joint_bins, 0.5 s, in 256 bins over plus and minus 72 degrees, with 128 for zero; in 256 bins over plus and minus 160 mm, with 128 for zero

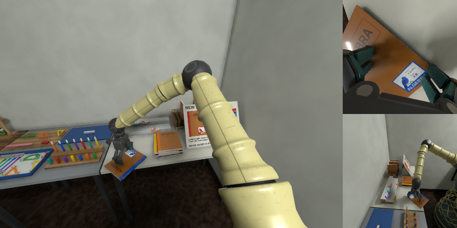R joints 121 19 41 99 -60 -53 7, 756 -56 11, 0 0 -100, 76 -65 0, 112. Torso joints 491. Base. Head -29 28. Camera 129 -44 607, 77 -43 -47, -48 -88 0

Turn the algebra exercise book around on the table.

122 128 138 127 121 121 75 255 128 128 128 128 128 128
